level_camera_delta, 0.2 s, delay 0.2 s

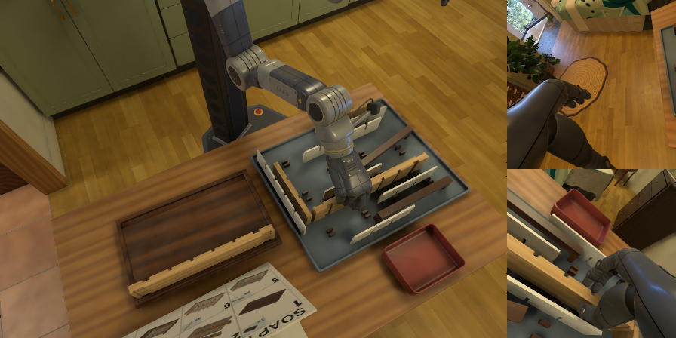R 188 698 338, 0 100 0, 47 0 -88, 21, tips 16 29 125, 24 65 126, 6 65 126, -10 40 65, -21 39 59. L 393 493 788, 0 100 0, -83 0 55, 96, tips 15 12 123, 21 -106 124, 4 -106 125, -13 -107 122, -28 -104 102. Base. Camera 759, -4 86 51, 100 5 0

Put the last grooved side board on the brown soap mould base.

R510466506500500500501t500500500i500501500m500500500r500500501l500500500 L500500500500500500500 B500500500
